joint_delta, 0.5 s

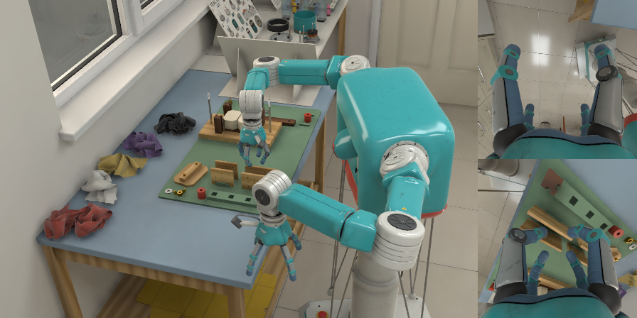R joints 74 45 -59 114 86 -99 112, 400 -140 146, 0 0 -100, 86 -52 0, 45, tips 0 -29 123, 29 0 123, 0 30 123, -30 0 123. L joints 66 92 -52 117 -77 93 -18, 384 397 218, 0 0 -100, 51 -86 0, 126, tips 0 73 123, 73 0 123, 0 -73 123, -73 0 123. Torso joints 405. Base. Camera 460 1419 1224, -1 -82 -57, -100 5 -6

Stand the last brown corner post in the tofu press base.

R538388473477489493496499t500500500i500500499m500500501r500500500 L499499499500499498501500 B500500500
